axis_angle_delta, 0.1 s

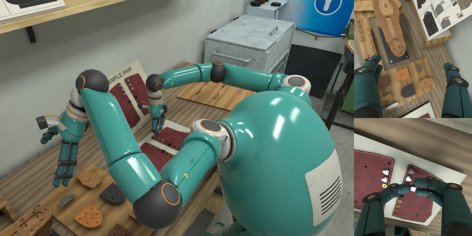R 437 176 885, 0 -1 -100, 65 -76 0, 6, tips 0 -13 129, 12 9 129, -12 12 131. L 244 625 1129, 19 54 -82, 98 -7 19, 126, tips 0 75 145, 12 -74 147, -12 -74 147. Base. Camera -338 676 1611, 64 -50 -58, -62 -79 0

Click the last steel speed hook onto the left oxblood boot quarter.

right position: -0.2 4.9 -0.1; rotation: 0.13 -0.03 0.99 5.5; gripper: 0.3; thumb: 0.0 0.2 -0.1; index: 0.0 0.0 0.0; middle: 0.0 -0.3 -0.1
left position: 0.0 0.0 0.0; rotation: -0.54 -0.67 -0.51 0.1
base: 0.0 0.0 0.0
